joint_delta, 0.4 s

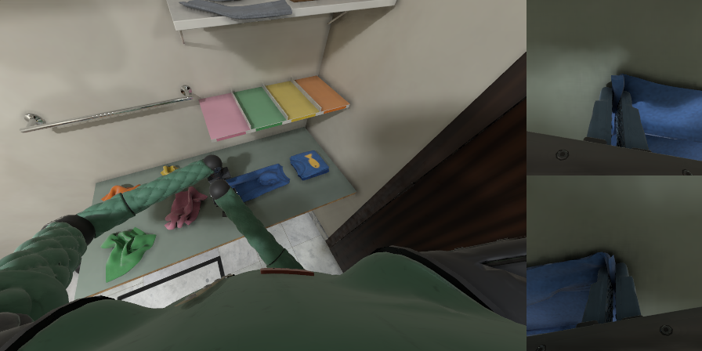R joints 2 -5 -36 103 -13 -98 20, 567 102 776, 22 -5 -97, -21 97 -9, 5. L joints 40 38 -71 100 46 -76 -108, 686 129 776, 12 -7 -99, 22 -97 9, 7. Torso joints 854. Base. Head -9 54. Camera 131 -8 1603, 57 -9 -82, -15 -99 0

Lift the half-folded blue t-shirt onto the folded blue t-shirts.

R493505507523517515494498 L508498491518470474521497 B500500500 E500499
